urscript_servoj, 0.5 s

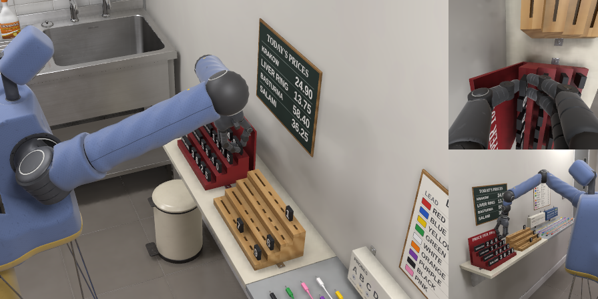R joints 119 23 -116 109 -68 1 0, 798 -52 158, 33 -3 -94, -94 9 -33, 8, tips 0 -15 176, 15 15 178, -15 15 177. Torso joints 645. Base. Camera -111 -1680 1449, 38 72 -58, 89 -46 1
servoj([2.0794, 0.3986, -2.0277, 1.9063, -1.1825, 0.0189, -0.0085])
rq_move(242)
set_thumb([0.000, -0.015, 0.176])
set_index([0.015, 0.015, 0.178])
set_middle([-0.015, 0.015, 0.177])
set_torso([0.645])
set_base([0.000, 0.000, 0.0000])

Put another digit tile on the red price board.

servoj([2.0746, 0.3921, -2.0461, 1.9585, -1.1708, -0.1258, 0.0429])
rq_move(255)
set_thumb([0.000, -0.008, 0.173])
set_index([0.015, 0.008, 0.176])
set_middle([-0.015, 0.009, 0.175])
set_base([0.000, 0.000, 0.0002])
